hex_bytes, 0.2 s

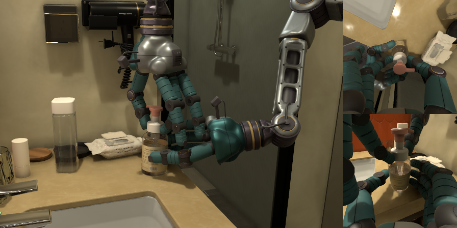R -28 359 945, -98 17 -3, -3 0 100, 65, tips 0 -48 231, 37 44 234, 0 45 234, -37 45 234. L -37 281 944, 0 100 0, -74 0 68, 41, tips 0 36 231, 37 -125 232, 0 -33 234, -37 -124 232. Camera 424, 0 26 97, 100 -2 0

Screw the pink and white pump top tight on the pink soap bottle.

800800800800800800C0A800800800800800800800800800800800800800800800800800800DED800800800800800800800800800800800800
